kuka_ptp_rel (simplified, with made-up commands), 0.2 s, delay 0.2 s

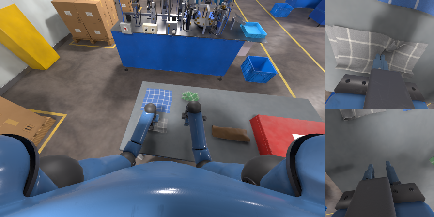R joints -8 1 116 -1 -112 -75, 437 -173 892, 8 -1 -100, 99 -13 8, 36. L joints -20 7 93 0 -100 12, 459 76 814, 1 0 -100, -13 -99 0, 2. Torso joints 705. Base. Head 0 58. Camera 98 -1 1617, 53 0 -85, 0 -100 0

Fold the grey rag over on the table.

R: PTP_REL {A1 0.02, A2 -0.06, A3 0.10, A4 0.01, A5 -0.01, A6 -0.01}
L: PTP_REL {A1 0.10, A2 -0.31, A3 0.52, A4 -0.05, A5 0.08, A6 -0.12}
L: GRIP(23.1)
